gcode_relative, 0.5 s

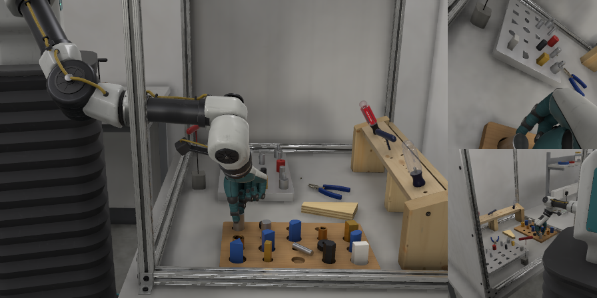R 424 -465 831, 0 0 -100, 54 84 0, 9, tips 15 30 124, 16 63 125, 7 44 68, -10 40 60, -21 40 54. Base. Camera 170 -1442 1315, 21 92 -32, 97 -22 -1

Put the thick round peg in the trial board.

G91 G1 X0.5 Y-0.7 Z36.2 A0.0 B0.0 C0.0 S0.0
M100 (middle) 0.1 0.1 -4.2
M100 (ring) 0.1 1.6 -2.7
M100 (little) -0.4 1.2 -2.2
